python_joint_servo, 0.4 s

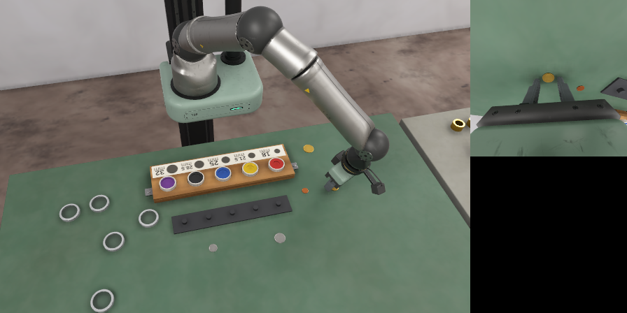R joints -19 52 24 82 -17 66 21, 491 318 18, -24 -11 -96, 43 -90 0, 35. Torso joints 555. Base. Camera 1066 -98 919, -62 14 -77, 22 98 0
arm.servo_j([-0.338, 0.909, 0.413, 1.423, -0.291, 1.143, 0.363])
arm.gripper.move(0.035)
torso.move(0.555)
base.move(0.000, 0.000, 0.000)

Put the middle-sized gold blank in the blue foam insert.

arm.servo_j([-0.339, 0.914, 0.410, 1.427, -0.293, 1.134, 0.364])
